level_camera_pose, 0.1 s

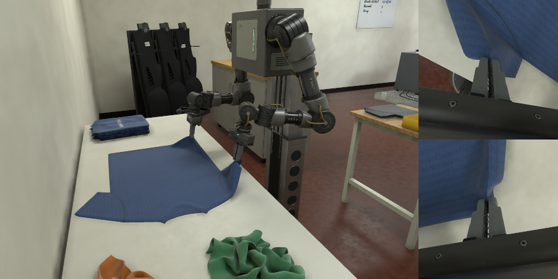R -113 581 1552, -15 99 -6, -33 1 94, 4. L 107 540 1159, -20 98 -7, -65 -8 76, 4. Base. Camera 1446, -1 36 93, 100 2 0
R472645638485599494467501594004 L527635540480598493435492576004 B500500500

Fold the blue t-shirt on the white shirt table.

R468642637488599496467500594000 L518630537481598493439494579006
